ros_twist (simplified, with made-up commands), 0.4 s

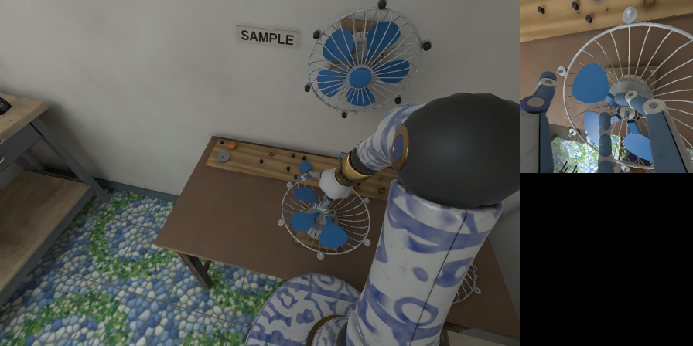R 449 80 923, 15 26 -95, -55 -78 -30, 71, tips 0 -85 146, 19 12 146, -20 9 145. Base. Camera 13 168 1548, 61 14 -78, 23 -97 0

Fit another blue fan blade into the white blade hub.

twist: {linear: {x: 0.117, y: -0.139, z: 0.030}, angular: {x: 0.08, y: 0.14, z: -0.52}}
gripper: {position: 0.071}
thumb: {thumb_x: 0.000, thumb_y: 0.000, thumb_z: 0.000}
index: {index_x: 0.000, index_y: 0.000, index_z: 0.000}
middle: {middle_x: 0.001, middle_y: 0.003, middle_z: 0.000}
cmd_vel: {linear: {x: 0.000, y: 0.000}, angular: {z: 0.000}}
